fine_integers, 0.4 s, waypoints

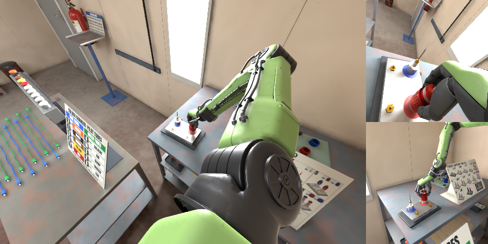R 373 -509 940, 1 0 -100, 88 -48 0, 36, tips 14 20 124, 24 71 125, 6 72 125, -10 43 56. Base. Head -52 50. Camera 97 -61 1585, 40 -51 -77, -79 -61 0
37312,-50875,93973,27029,16004,111,3643,1389,1991,12383,2395,7114,12536,590,7156,12463,-1006,4279,5578,0,0,0,-9089,8728

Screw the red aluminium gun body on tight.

37231,-50819,93854,27505,15327,-40,3526,1409,1899,12382,2397,7130,12537,590,7184,12466,-1004,4284,5567,-13,1,1,-9086,8731
